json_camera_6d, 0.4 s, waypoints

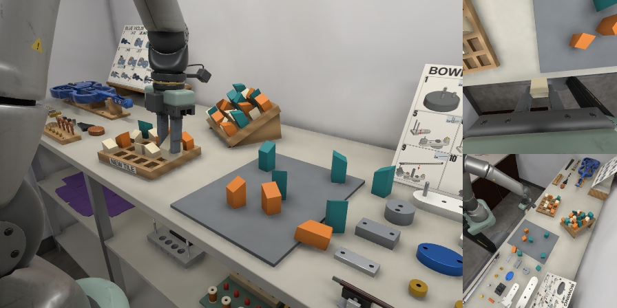R -132 -19 689, -5 95 32, 72 26 -64, 31. Base. Camera 406, -4 -91 -41
{"arm": {"position": [-0.132, -0.019, 0.689], "rotation": [0.689, -0.198, 0.697, 0.723, 0.256, -0.642], "gripper": 0.031}, "base": [0.000, 0.000, 0.000]}

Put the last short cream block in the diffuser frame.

{"arm": {"position": [-0.225, -0.066, 0.814], "rotation": [0.612, -0.132, 0.780, 0.785, 0.223, -0.578], "gripper": 0.021}, "base": [0.000, 0.000, 0.000]}
